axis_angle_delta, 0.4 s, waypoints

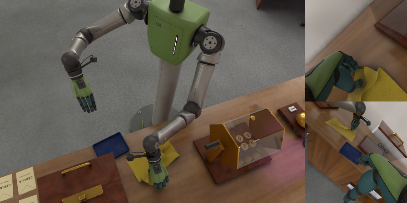R 569 -130 170, 1 0 -100, 39 92 0, 96, tips 15 -12 123, 21 106 124, 4 106 125, -13 107 122, -28 104 102. L 653 342 19, -2 1 -100, -54 -84 1, 29, tips 15 -25 124, 21 -69 125, 4 -69 125, -13 -69 122, -28 -71 109. Camera 928 447 1094, -49 -29 -82, -59 81 6

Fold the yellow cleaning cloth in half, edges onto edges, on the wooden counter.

right position: 0.0 0.0 0.0
left position: 0.0 0.0 -0.6; gripper: 2.9; thumb: 0.0 0.0 0.0; index: 0.0 0.0 0.0; middle: 0.0 0.0 0.0; ring: 0.0 0.0 0.0; little: 0.0 0.0 0.0
